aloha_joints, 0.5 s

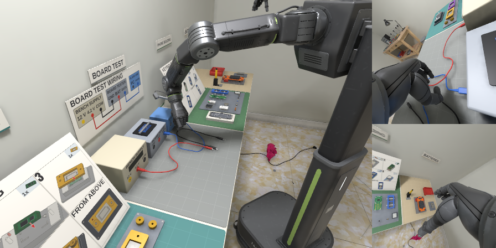R joints 122 33 -97 95 85 -81 63, 560 -97 518, 0 0 -100, 100 0 0, 81, tips 13 -10 103, 18 89 104, 3 89 105, -11 90 102, -24 88 86. L joints 83 71 -130 75 -81 81 -4, 306 544 83, 0 0 -100, 100 -10 0, 14, tips 14 -21 90, 14 -58 92, 5 -36 62, -9 -34 55, -18 -33 50. Torso joints 881. Base. Camera -430 884 596, 76 -39 -52, -47 -89 -1
[1.444, 1.233, -2.266, 1.308, -1.417, 1.414, -0.065, 0.17, 0.014, -0.021, 0.090, 0.014, -0.058, 0.092, 0.005, -0.036, 0.062, -0.009, -0.034, 0.055, -0.018, -0.033, 0.050, 2.125, 0.572, -1.687, 1.653, 1.478, -1.413, 1.093, 1.00, 0.013, -0.010, 0.103, 0.018, 0.089, 0.104, 0.003, 0.089, 0.105, -0.011, 0.090, 0.102, -0.024, 0.088, 0.086, 0.881, 0.000, 0.000, 0.000]

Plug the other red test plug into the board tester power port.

[1.458, 1.290, -2.280, 1.302, -1.199, 1.409, 0.162, 0.17, 0.015, -0.021, 0.091, 0.014, -0.057, 0.092, 0.005, -0.036, 0.062, -0.009, -0.034, 0.055, -0.018, -0.033, 0.050, 2.126, 0.573, -1.687, 1.653, 1.479, -1.413, 1.093, 1.00, 0.013, -0.010, 0.103, 0.018, 0.089, 0.104, 0.003, 0.089, 0.105, -0.011, 0.090, 0.102, -0.024, 0.088, 0.086, 0.881, 0.000, 0.000, 0.000]
